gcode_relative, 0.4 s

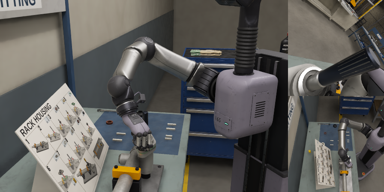R 444 27 135, 0 0 -100, -18 98 1, 2, tips 15 28 89, 16 49 90, 6 37 56, -8 34 50. Base. Camera 782 759 572, -41 -86 -31, -90 43 -1

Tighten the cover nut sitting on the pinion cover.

G91 G1 X0.1 Y0.4 Z-0.1 A0.0 B0.0 C0.0 S11.1
M100 (thumb) -1.6 -8.3 3.0
M100 (index) -1.0 5.8 2.0
M100 (middle) 0.8 -1.0 5.0
M100 (ring) 0.0 -0.8 4.2
